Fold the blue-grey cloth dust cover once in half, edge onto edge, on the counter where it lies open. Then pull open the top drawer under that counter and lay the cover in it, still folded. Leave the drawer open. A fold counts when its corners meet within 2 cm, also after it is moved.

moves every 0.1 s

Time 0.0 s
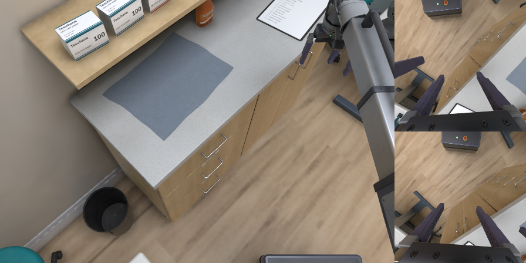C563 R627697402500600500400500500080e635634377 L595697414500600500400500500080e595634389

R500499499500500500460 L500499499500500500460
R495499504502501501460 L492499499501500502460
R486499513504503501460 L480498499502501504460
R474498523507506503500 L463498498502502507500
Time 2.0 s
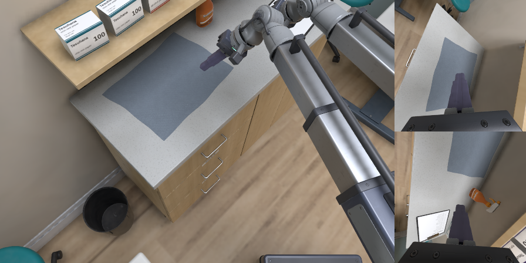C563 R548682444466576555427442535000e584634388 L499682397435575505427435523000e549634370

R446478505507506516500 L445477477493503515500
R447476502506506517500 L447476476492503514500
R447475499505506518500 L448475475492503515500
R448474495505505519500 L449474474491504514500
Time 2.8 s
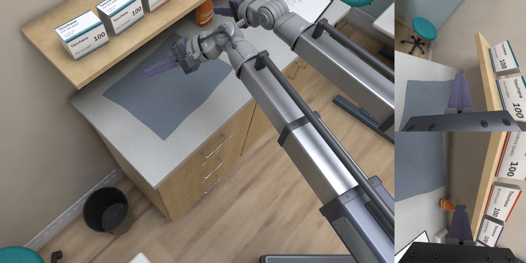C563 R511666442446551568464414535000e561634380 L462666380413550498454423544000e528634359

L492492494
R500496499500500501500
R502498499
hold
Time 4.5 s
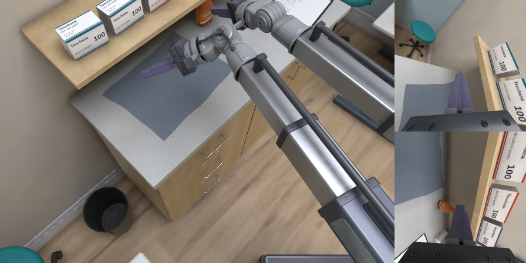C563 R510667441446549568465413535000e560636379 L461667379413549497455423545000e527636358

R501517499e500520500 L501517500e500520500
R501522499e499522500 L502521499e500522499
R501525499e499524501 L502525499e499524499
R501529500e498525502 L501529499e498525499
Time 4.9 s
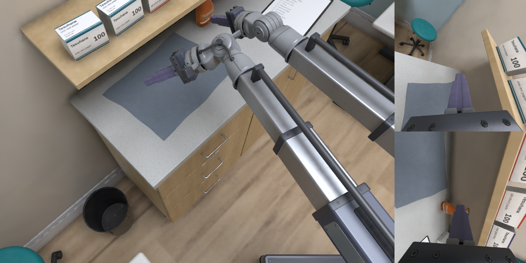C563 R510677441446550568465413535000e560644379 L461676379413549497455423545000e527644358

R501528500e499525501 L501528499e498525500
R502527500e499525501 L501527499e499525499
R502526499e500525500 L502526499e499525499
R502525499e499525500 L501526500e499525500
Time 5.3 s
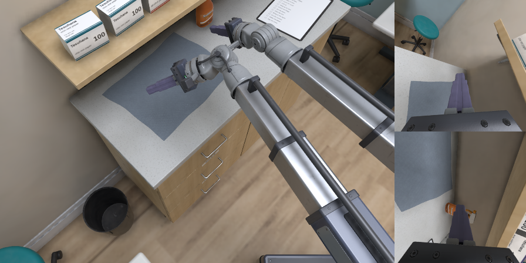C563 R510687441446551567464414536000e559654380 L461687379413550497454423545000e527654358

R501527499e499525500 L501527499e499525500
R501527499e499525500 L501527499e499525499
R501527499e499525500 L501526499e499525499
R501526499e499525500 L501526500e500525500
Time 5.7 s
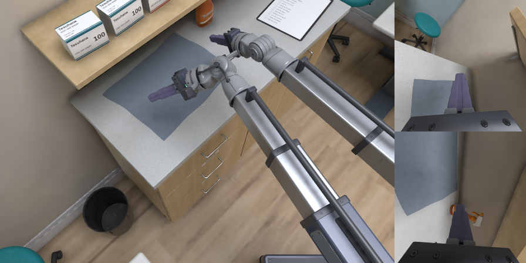C563 R510697441446551567464414536000e559664380 L461697379413550497454423545000e527664358

R501526499e499525500 L501526500e499525500
R501526499e499525500 L501526499e500525499
R501526499e499525500 L501526499e500525499
R501526499e499525500 L501526499e500525499
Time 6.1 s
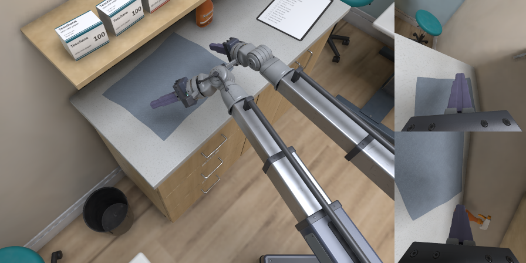C563 R510707441446551567464414536000e559674380 L461707379414550497454423545000e527674358

R501526500e499525500 L501526499e500525499
R501526500e499525500 L501526499e500525499
R501525500e499525500 L501525499e500525499
R501525499e500525500 L501526499e500525499
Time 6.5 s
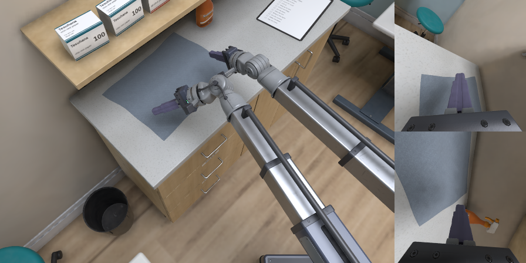C563 R510717442446551567464414536000e559684380 L461717379413550497454423545000e527684358

R501526499e499525500 L501526500e500525500
R501526499e499525500 L501526500e500525500
R501526499e499525500 L501526500e500525500
R501526499e499525500 L502525499e500525499
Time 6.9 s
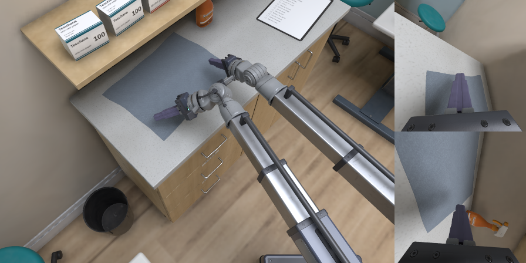C563 R510727441446551567464414536000e559694380 L461727379413550497454423545000e527694359

R501525499e499525500 L502525499e500525499
R501524500e500525500 L501524499e500525499
R501522500e500525499 L501522499e500525499
R501518499e501523498 L501518499e501523499
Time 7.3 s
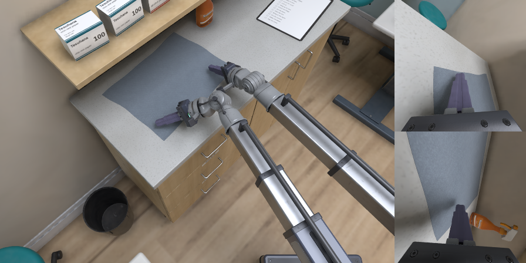C563 R510737442446550568465413535000e559704380 L461736379413549497455423545000e527704358

R501513499e500517498 L501513500e501517499
R501507499e500511499 L501507500e500511500
Re500505500 Le500505500
L501499499
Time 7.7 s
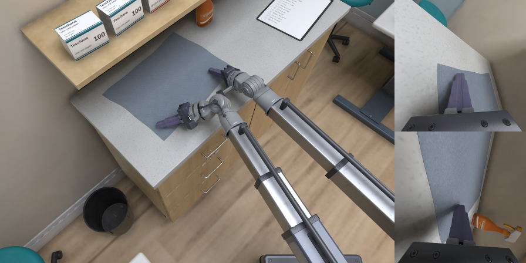C563 R510740441446549568465413535000e560709379 L461739379413548497455423545000e527709359

R501499499
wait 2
L501499499
R501501500e500504500 L501501499e500504499
R501503500e500505500 L501503499e500505499
Re500505500 Le500505500
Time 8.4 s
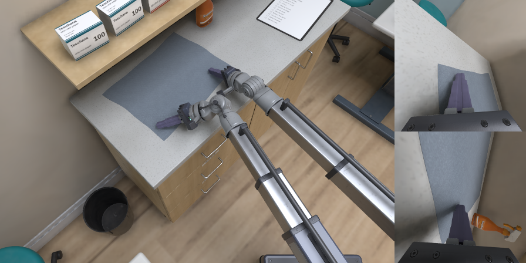C563 R510740441445548568466413534000e560709379 L461739379412548497456422545000e527709358

hold
L500503500
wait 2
R501502500500500499500 L501502500501500499500
R502502499 L502502499
R506502494 L505502495501500499500
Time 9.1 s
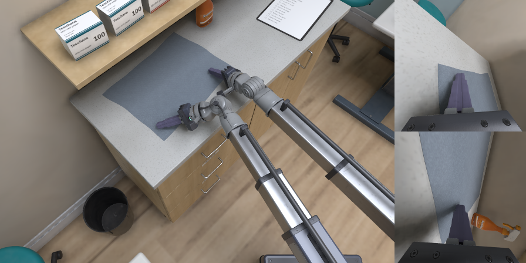C563 R510740441445548569466412534000e560710379 L461739379412547498457421544000e528710358

R511502488499499500500 L509502490501500499500
R517502481 L514502484502501499500
R521502476498498500500 L517502480502501499500
R523502473498498500500 L519502477502502499500
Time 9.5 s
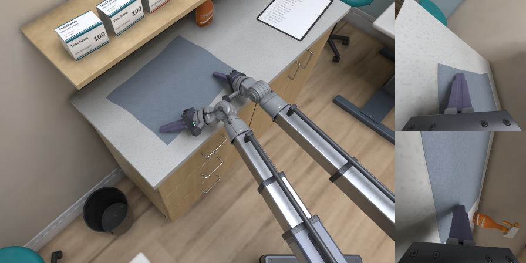C563 R515740435444548568466412534000e566710373 L465739374412547500457420543000e532710352

R524502472498497500500 L519502477502502499500
R524502472 L519502477502502499500
R524502472499498500500 L519502478502501499500
R523502472498498500500 L519502477502501499500
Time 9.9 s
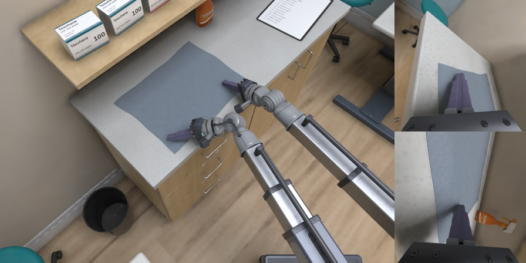C563 R524740425442548566466412534000e576710364 L472739365412547504459419542000e539710341

R523502472498497500500 L518502477502502499500
R522502471 L519502477502502499500
R522502472499498500500 L518502478502502499500
R518502477499498500500 L515502482
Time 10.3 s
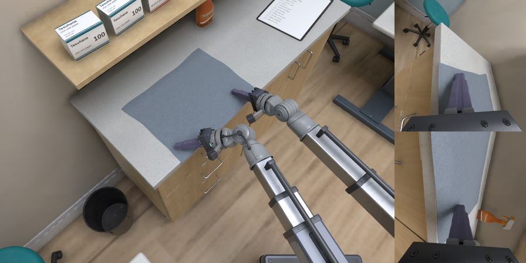C563 R532740414439548564466412534000e585710355 L479739357412547507459418541000e545710330

R514501483 L511502487501501499500
R508498491500499501500 L507498493502500501500
R506494496502500503524 L505494495504500503524
R515488499504500504500 L507488492505500505500
